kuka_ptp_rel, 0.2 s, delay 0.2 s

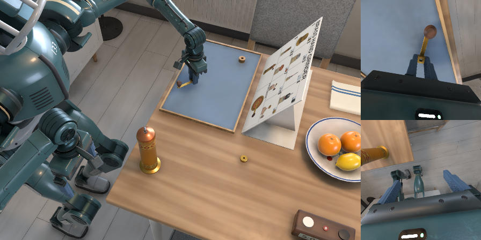R joints 107 60 -78 123 -68 107 -112, 340 -230 1020, 0 0 -100, 0 -100 0, 110. L joints 92 66 -107 97 89 -75 -100, 453 376 795, 1 0 -100, -76 65 -1, 17. Torso joints 305. Base. Camera 727 -552 1843, -20 56 -81, 94 33 0

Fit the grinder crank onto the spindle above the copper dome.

L: PTP_REL {A1 0.43, A2 0.15, A3 0.43, A4 0.08, A5 0.25, A6 -0.81, A7 -0.10}
L: GRIP(7.6)
